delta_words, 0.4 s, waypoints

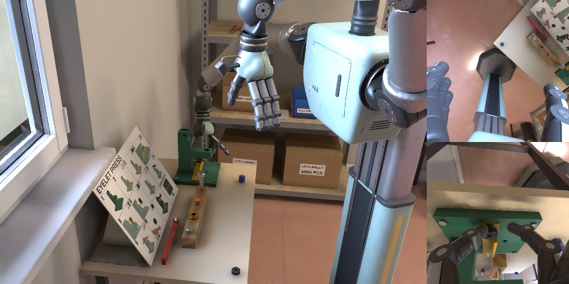R -29 901 1584, 2 91 -42, 100 -1 4, 27, tips 0 -23 145, 23 102 130, 0 21 146, -23 102 130. L 90 401 923, -1 100 0, -50 0 86, 126, tips 0 76 145, 23 -74 147, 0 -74 147, -23 -74 147. Base. Camera 944, 1 47 88, 100 -1 0

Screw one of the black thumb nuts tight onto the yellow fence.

R left 13 near 4 ccw 3 open 2t500501499i500500501m500503500r500500501 L left 1 near 1 tipaway 0 B500500500
